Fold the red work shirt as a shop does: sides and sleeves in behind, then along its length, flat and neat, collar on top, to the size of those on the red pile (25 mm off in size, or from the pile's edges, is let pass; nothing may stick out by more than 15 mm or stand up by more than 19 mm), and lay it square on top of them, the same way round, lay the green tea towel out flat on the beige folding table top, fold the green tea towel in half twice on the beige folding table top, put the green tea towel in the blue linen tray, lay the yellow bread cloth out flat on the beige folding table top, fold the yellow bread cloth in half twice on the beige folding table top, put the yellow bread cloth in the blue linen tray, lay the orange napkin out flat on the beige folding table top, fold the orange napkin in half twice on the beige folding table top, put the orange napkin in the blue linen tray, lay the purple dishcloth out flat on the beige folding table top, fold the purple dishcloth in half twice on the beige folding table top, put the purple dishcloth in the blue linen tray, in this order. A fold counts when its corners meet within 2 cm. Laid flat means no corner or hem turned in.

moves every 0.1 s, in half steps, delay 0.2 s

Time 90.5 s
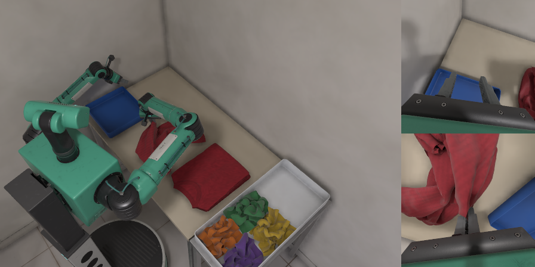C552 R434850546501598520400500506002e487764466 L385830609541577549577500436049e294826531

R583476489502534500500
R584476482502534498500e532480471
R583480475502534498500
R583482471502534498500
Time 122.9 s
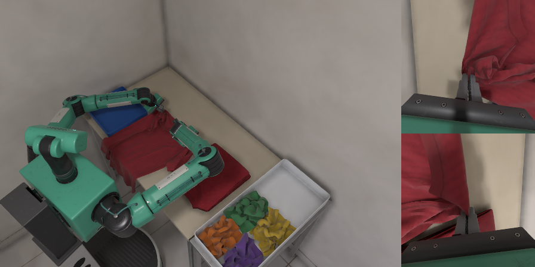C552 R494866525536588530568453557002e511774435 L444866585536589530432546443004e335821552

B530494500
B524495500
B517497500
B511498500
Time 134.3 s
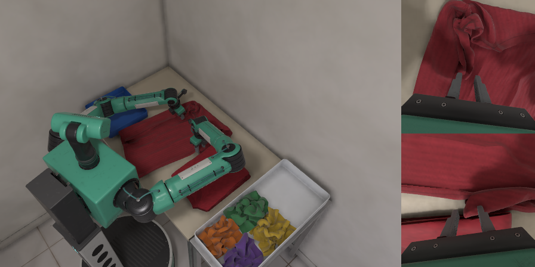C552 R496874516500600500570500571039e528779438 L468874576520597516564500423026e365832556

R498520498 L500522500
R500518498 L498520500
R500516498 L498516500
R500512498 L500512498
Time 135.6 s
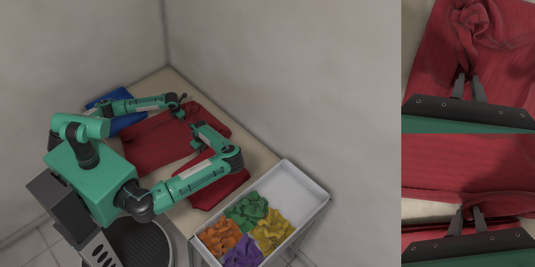C552 R496881516500600500570500571004e528783439 L468881576520597517565500424013e365836554

hold
L500500498500500500495
hold
hold
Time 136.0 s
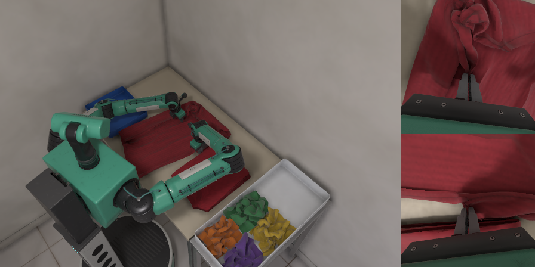C552 R496881516500600500570500571003e528783439 L468881576520597517564500424004e365836554

hold
R500496498 L498492500
R500490500 L498484502
R500482500e497488505 L499470508
R502474498 L500456512
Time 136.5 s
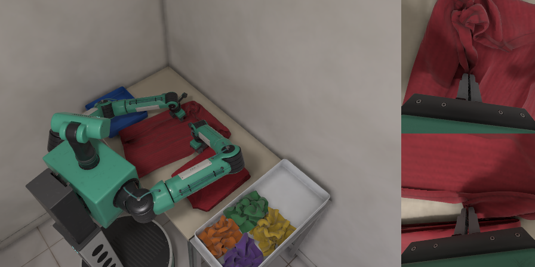C552 R496881516500600500570500571003e528783439 L468881576519597517565500424002e365836554

R504468497 L498444516
R508464497 L497438521500502500500e506466515
R512464496500498498500 L493440525500504500500
R516468496500494498500 L490444532502508500500
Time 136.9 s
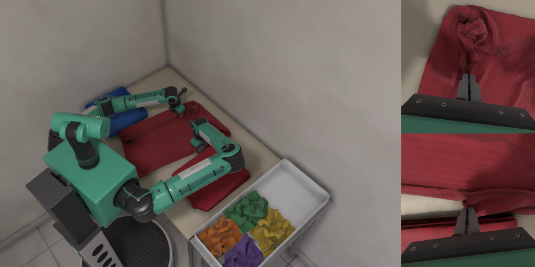C552 R497876516500600500570500571003e528779438 L468872579520597517564500423002e366832556

R520472495499486496500 L487450540504516501500
R523474493501480494500 L486456544506522503500
R527478492503478492500 L483458551509524505500
R529482492501478492500 L481464551509524505500
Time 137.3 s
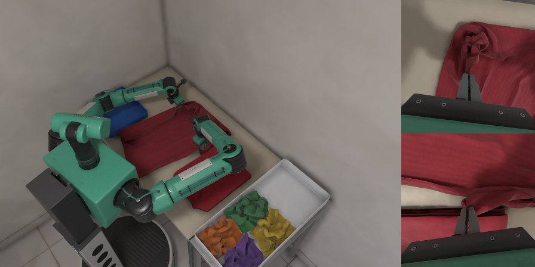C552 R502869515503600500564498577003e530775435 L466860588520596517556503417002e365823560

R531482492501476492500 L479464553508526503500
R529482492501478492500 L479468553508526503500
R525484493501480492500 L482468547508522503500
R522486495501482494500 L483472541506518503500
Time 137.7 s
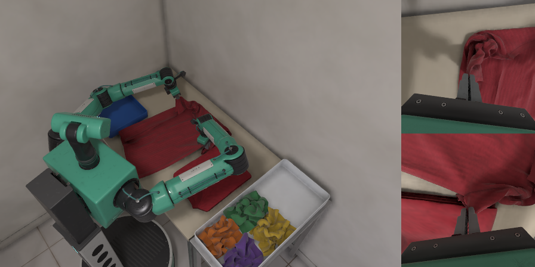C552 R508865514508600502550494586003e531773431 L462853600521596519540509409002e363818562

R516490496501488496500 L488480528505514503500
R510494497502492498500 L492488517502508502500
R504496497 L497494506502504500500
hold
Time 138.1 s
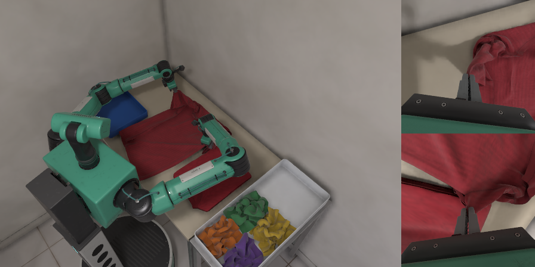C552 R512864513511599504542492591003e532772429 L459849606521596520530513405002e362814563

hold
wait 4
L499496496
hold
hold
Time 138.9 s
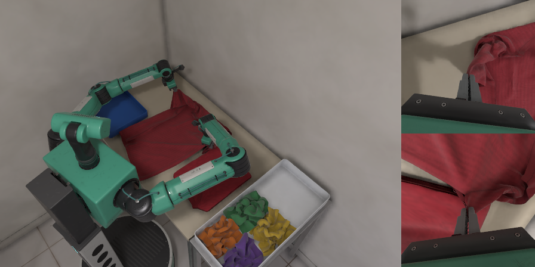C552 R512863513511599504541492591003e532772429 L459849607521596520529513405002e362814563

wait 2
R501498496 L496500503
R503498495500498498500 L493502509
R509498493500494498500 L487504520502502502500
R513500492500492500500 L482506529504504501500
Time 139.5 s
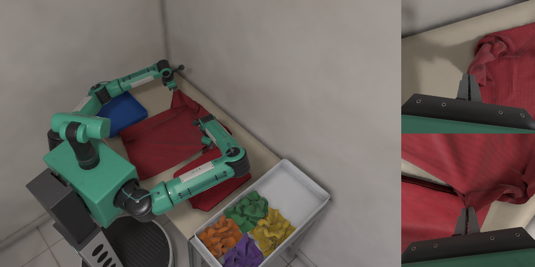C552 R512863513511599504541492591003e532772429 L459849607521596520529513405002e362814563

R517500492500492500500e503502494 L477510535
R519500489500490500500 L475512540504504499500
R521500489500490500500 L474512544504504501500
R520502487500490500500 L474514544504504501500
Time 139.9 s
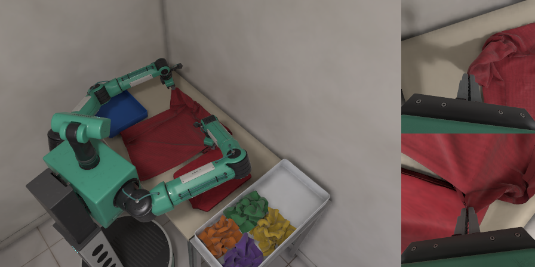C552 R515864512511599504536492593003e532772427 L456851614521595521527515405002e360814563

R521502489502490500500 L476514544506504501500
R519502489502490500500 L473516540506504501500e498496500
R519504489500490500500 L475520536504504499500
R518506487500490500500 L474526534504506499500
